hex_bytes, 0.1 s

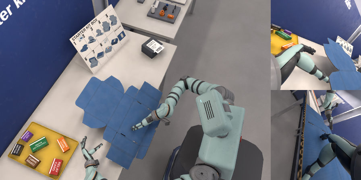R 41 1337 544, -41 89 17, -79 -26 -55, 81, tips 13 -31 89, 17 110 90, 4 111 90. L -232 1237 402, 39 22 89, 92 0 -40, 81, tips 13 10 103, 18 -89 104, 3 -90 105. Base. Camera 2137, 0 86 51, 100 0 0

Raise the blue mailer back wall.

8008008008008008000008008008008008008008008008007D17C982D7CA7EF813000800800800800800800800800800800800800
